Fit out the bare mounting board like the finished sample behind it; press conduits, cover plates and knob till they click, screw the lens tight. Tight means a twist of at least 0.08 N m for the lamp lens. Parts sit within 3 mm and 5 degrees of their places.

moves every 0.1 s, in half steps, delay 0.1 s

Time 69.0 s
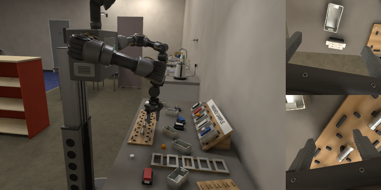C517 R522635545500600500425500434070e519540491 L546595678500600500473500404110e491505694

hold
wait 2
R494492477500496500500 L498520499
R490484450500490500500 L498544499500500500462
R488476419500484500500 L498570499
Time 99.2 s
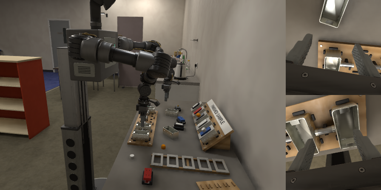C517 R506626520500600500486500401070e522529471 L555621621499600500474500403072e524519666

R496468390500500500500 L556570495501512498500
R498468391 L536560496499510497500
R499470389 L518546500
R497468388 L506532501
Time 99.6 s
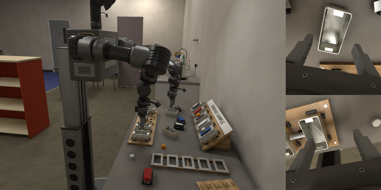C517 R505620497501600500486500401070e517521448 L565634620499600500466500406072e530527655

R497468388 L500516500
R496468390e433460389 L498506499501502498500
R496468390e425460396
R497468393e415464402 L499500502500500500500
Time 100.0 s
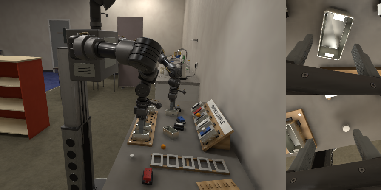C517 R504613475501600500486500401070e505514425 L566638620500600500465500406072e531530653

R499470394e413466412 L499500502
R500470399e411472423
R499474414e423476440
R498482429e437486456
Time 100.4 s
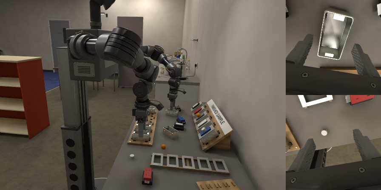C517 R504607454500600500486501401070e487507406 L566637620500600500465500406072e530529653

R498486452e457492474
R500490469
hold
R500498496500498500500
